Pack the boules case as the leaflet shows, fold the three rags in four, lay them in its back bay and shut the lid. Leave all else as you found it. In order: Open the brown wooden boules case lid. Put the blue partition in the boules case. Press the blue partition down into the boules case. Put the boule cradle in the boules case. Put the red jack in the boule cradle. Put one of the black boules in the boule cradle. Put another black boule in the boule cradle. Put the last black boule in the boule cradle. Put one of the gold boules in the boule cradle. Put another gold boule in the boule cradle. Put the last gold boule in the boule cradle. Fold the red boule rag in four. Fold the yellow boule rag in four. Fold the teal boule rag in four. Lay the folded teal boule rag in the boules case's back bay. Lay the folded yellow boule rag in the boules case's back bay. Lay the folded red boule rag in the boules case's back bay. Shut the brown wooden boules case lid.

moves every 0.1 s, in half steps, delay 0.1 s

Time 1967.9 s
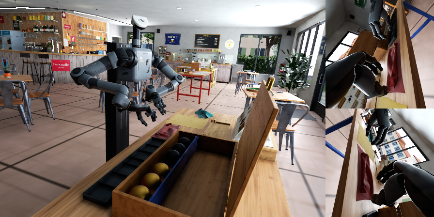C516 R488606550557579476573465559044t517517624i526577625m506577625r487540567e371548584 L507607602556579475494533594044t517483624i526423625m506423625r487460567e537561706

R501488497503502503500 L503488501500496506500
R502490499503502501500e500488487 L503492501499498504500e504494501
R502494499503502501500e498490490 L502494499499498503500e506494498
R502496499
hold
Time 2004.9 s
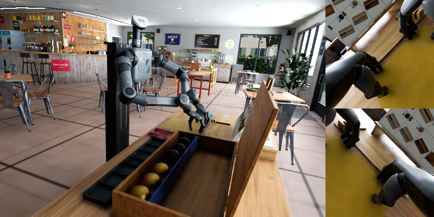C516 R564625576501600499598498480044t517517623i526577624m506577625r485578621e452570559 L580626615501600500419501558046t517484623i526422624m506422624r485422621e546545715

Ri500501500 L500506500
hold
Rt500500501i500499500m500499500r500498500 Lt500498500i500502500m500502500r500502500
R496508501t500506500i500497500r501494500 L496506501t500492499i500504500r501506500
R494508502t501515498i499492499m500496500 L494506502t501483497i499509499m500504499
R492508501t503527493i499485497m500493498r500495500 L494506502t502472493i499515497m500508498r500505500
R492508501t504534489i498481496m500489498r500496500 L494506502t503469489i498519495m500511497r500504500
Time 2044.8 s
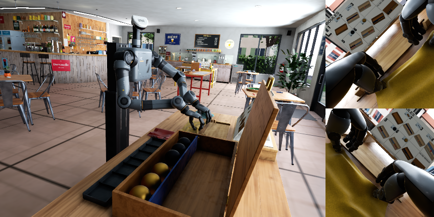C516 R567622574524596489594474478020t517529624i525565625m506565624r486565621e443587585 L585622607525596490422526557020t517471624i525435625m506435625r486435621e541556713

R522500490497500492500 L514500493497500492500
R522502490497500492500 L514498493497500492500
R519500489497500492500 L515500495495500493500
R516500492497500492500 L512500493495500493500
R513498495498500494500t500499500i500501500m500501500r500501500 L511498496498500494500i500499500r500499500
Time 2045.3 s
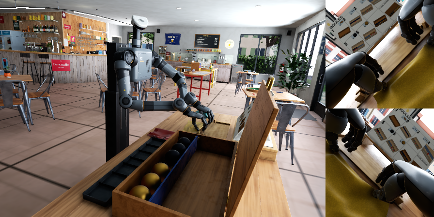C516 R572622572530594486592467479020t517529624i525565625m506565624r486565621e447587585 L590622606530594487424532556020t517471624i525435625m506435625r486435621e540557711

R508482497498498501500 L506486500500500500500
R502464499500494506500t500498500i500502500m500502500r500502500 L501472504501500504500t500501500m500499500
R498450507502488512500t500498500i500502500r500502500 L499456509503500509500t500502500i500499500m500498500r500499500
R494446513502482516500t500497500i500503500m500502500r500503500 L499446515505500513500t500501500e524456519
R491454522502476516500m500502500 L501450533507500512500t500502500i500498500m500498500r500498500
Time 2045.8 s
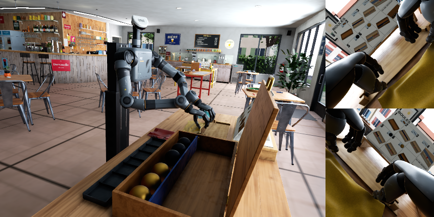C516 R574614572527596488595472484024t517527623i525567625m506567624r486567621e449584578 L590615606527596488423529556023t517473624i525434625m506434625r486434621e543552714

R490472531501472515500t500498500i500502500m500502500r500502500 L502462552506500511500r500499500
R491480533500468513500t500498500m500502500 L501472568503498509500t500503500i500498500m500498500r500498500
R491484535500468513500t500497500i500502500m500502500r500502500 L501480574503498509500t500501500m500499500r500499500
R493486532502470512500i500502500m500502500r500502500 L503482573503500509500t500502500i500498500m500498500r500497500e499462562
R491486529502470512500t500498500i500502500m500502500r500502500 L503480573503500509500r500499500
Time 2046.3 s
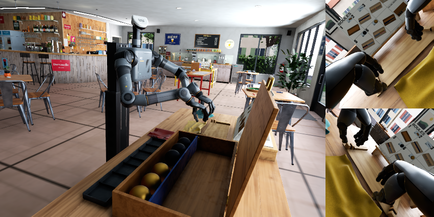C516 R571607581517598494598484511031t517523623i526570625m506570625r485570621e452578569 L591607622518598492420520557027t517475624i525432625m506431625r485431621e544542730

R489486529502468512500t500498500i500502500m500502500r500502500 L502482570505498509500t500503500i500497500m500497500r500497500
R487484530500468511500t500498500i500502500m500502500r500502500 L500482570506498511500t500501500i500499500m500499500r500499500
R490484531500470511500t500498500i500502500m500502500r500502500 L501482572504498511500t500503500i500498500m500498500r500498500
R494486530502470512500t500498500i500502500m500502500r500502500 L502482571503498509500t500501500
R494488532502468512500t500498500i500502500m500502500r500502500 L502480570503498509500t500503500i500497500m500498500r500498500e484454548
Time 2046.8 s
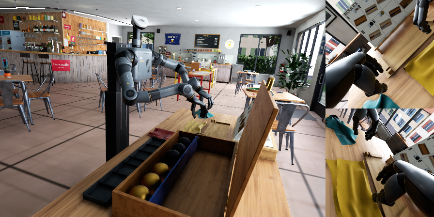C516 R568604589508600498592494538036t517520623i526573625m506573625r485574621e458572563 L591602642510599496418511556033t516478624i526429625m506428625r485428621e541533745

R495490534502468510500t500498500i500502500m500502500r500502500e531476487 L499480568503500509500t500501500i500499500r500499500e482450545
R500494536500468506500t500498500 L500480570505500509500t500503500i500498500m500498500r500497500
R505494538501468502500t500498500i500501500m500501500r500501500 L502480571505498509500t500501499m500499499r500499500
R507498542501468502500i500501500m500501500r500501500 L496486572503494508500t500502499m500498499r500498500
R510498539500468500500i500501500m500501500r500501500 L490492572501492504500t500501500i500499500
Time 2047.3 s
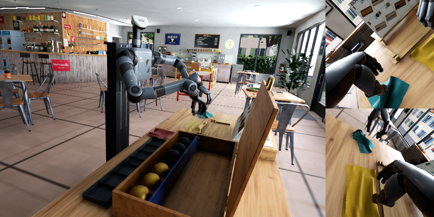C516 R568602599502600500577499564041t516518623i526576625m506576625r485576621e466567562 L591597661503600499417503555038t516480624i526426625m506426625r485426621e534521757

R511500541500466500500t500499500i500501500m500501500r500501500 L484500574501490502500m500499500
R509500542500466500500t500499500i500501500m500501500r500501500 L480502575501486502500
R511500541500468500500i500501500m500501500r500501500 L480504573501486502500
R510502539500470500500t500499500i500501500m500501500r500501500 L481506571500488500500
R509502531500474500500 L482504557500490500500
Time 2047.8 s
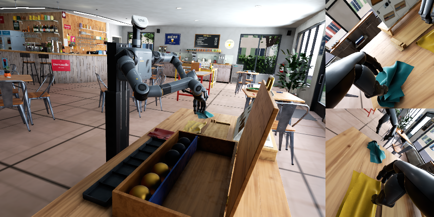C516 R571602610502600500554499584044t516517623i526577625m506577625r485577621e476564566 L586597680501600500411501546040t516481624i526425625m506425624r485425621e523513767

R509500524502480499500 L485502546501492502500
R506500517500486500500 L490500531501494502500
R502500512500490500500 L497500520
R502500506500494500500 L499500509500498500500
hold
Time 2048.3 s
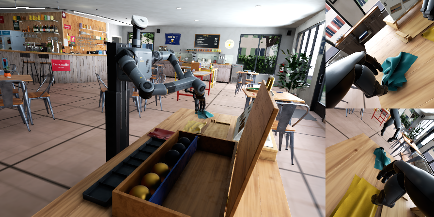C516 R572602616502600500540499592045t516516623i526577625m506578625r485578621e480562568 L584597690501600500409501541040t516481624i526425625m506425624r485425621e518509770

L500500500
hold
hold
R501510502
R504524505
R505536509
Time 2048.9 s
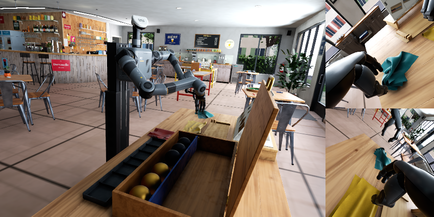C516 R573605616501600500540499592045t516516623i526577625m506578625r485578621e481562569 L584597690501600500409501541040t516481624i526425625m506425624r485425621e518509770

R506540511
R506542511
R505542509
R502542506
R501542502
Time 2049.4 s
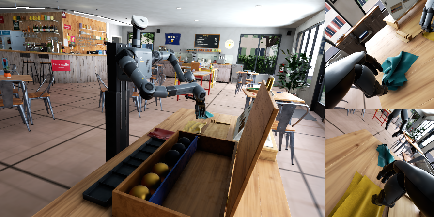C516 R574616618501600500540499592045t516516623i526577625m506578625r485578621e482565573 L584598690501600500409501541040t516481624i526425625m506425624r485425621e518509770

R499538503
R499534503
R498528501
R498524501
R500516500
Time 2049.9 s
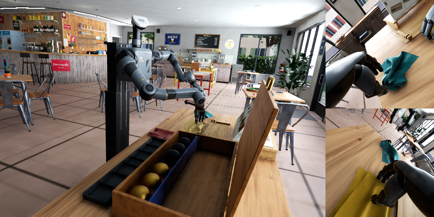C516 R574625619501600500540499592045t516516623i526577625m506577624r485578621e481567576 L584598690501600500409501541040t516481624i526425625m506425624r485425621e518509770

R499510498
Ri500501500
R499510498
Rt501499500m500501500
Ri500502500
R499510496t501500500i500501500r500498500
R498510494t501507500i500496500m500499501r501494500
R497510492t501516498i499491499m500496500
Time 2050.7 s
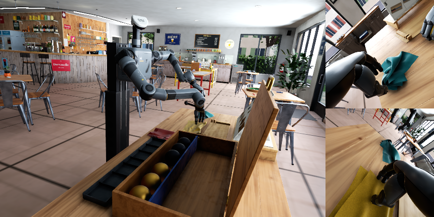C516 R574625619502600501540499592045t517516623i526577624m506577624r485577621e481567576 L584597690501600500409501541040t516481624i526425625m506425624r485425621e518509770

R497510492t502528493i499484497m500492498
R497508492t503534488i498480495m500488497r500497500
R497506492t503524491i499484496m500489498r500495500
R497504492t501509498i499492499m500493500r501493500
R497504492t500502501i500494500r501493500
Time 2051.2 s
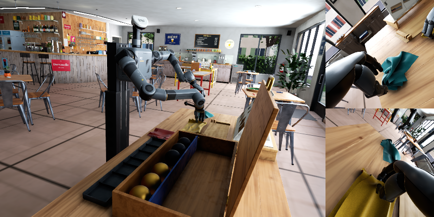C516 R574625618502600501540499592001t518546616i525561622m506565622r486568621e481567575 L584598690501600500409501541040t516481624i526425625m506425624r485425621e518509770

R497504491t500499502i500495500m500497501r501494500
R497506491t500496503i500496500r500495500
R497508491t500495503i500497500r500496500
R497508491t499495503i500499500m500498501r500497500
R496506489t500498501i500499500r500497500
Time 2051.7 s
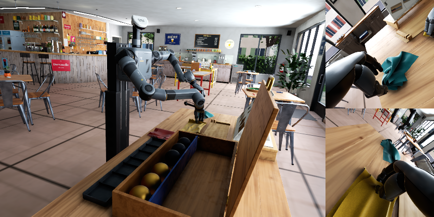C516 R573625616502600501540498592004t518541621i525559623m506562623r486560621e480567575 L584597690501600500409501541040t516481624i526425625m506425624r485425621e518509770

R496506489t500503499i500497499m500498500
R495508491t500506498i500496499m500497500r500498500
R495508491t501512495i499492498m500495499
Rt502518492i499489496m500494498
R495506491t504525487i499484493m500492497r500499500
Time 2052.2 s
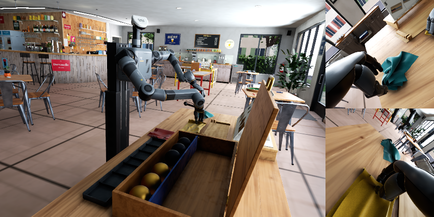C516 R573625615502600501540498592001t517541621i524557623m506559623r487557621e479567574 L584597690501600500409501541040t516481624i526425625m506425624r485425621e518509770

R495506491t504526487i499484493m500492497r500498500
R497506491i499483493m500491497
R497506492t504526486
Rt504527486i499482493r500499500
Rm500490496r500498500
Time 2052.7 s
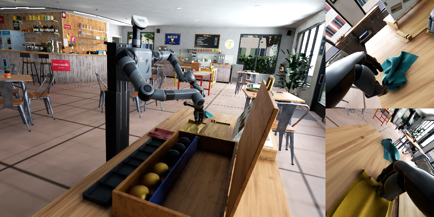C516 R572625614502600501540498592000t517542621i524557624m506559624r487555621e479567573 L584597690501600500409501541040t516481624i526425625m506425624r485425621e518509770

Ri498481492
Rt504527486m500489496
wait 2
R498504494t505528485i498480491r500499499
R495496493
R495486491r500499500
R497474491m500489495
R498470488504498499500
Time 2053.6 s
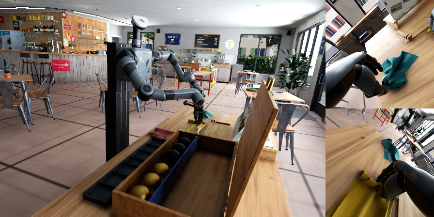C516 R571623612501600500540499592000t517542621i524557624m506559624r487553621e478567571 L584598690501600500409501541040t516481624i526425625m506425624r485425621e518509770

R496474482508498497500
R492476477511498496500
R490478474511498496500
R491480476511496494500
R492482477509496497500
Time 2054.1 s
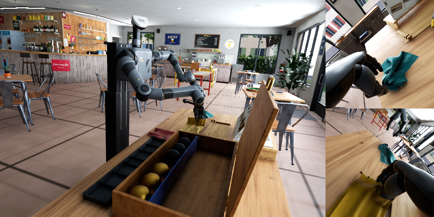C516 R570616607505600508538490592000t517542621i524557624m506559624r487553621e474566567 L584597690501600500409501541040t516481624i526425625m506425624r485425621e518509770

R494486483508498497500
R496490489506500498500
hold
R499498498
R500500500
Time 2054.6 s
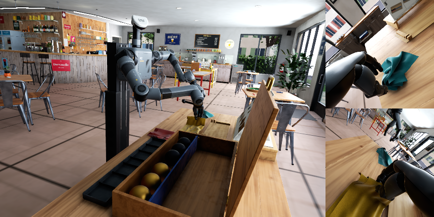C516 R569613604507599513537485592000t517542621i524557624m506559624r487553621e472566566 L584597690501600500409501541040t516481624i526425625m506425624r485425621e518509770

hold
R500500500
R496498495502500499500
R493494488504500499500
R490492478506500498500
R487490469508502497500
R485490465509502497500
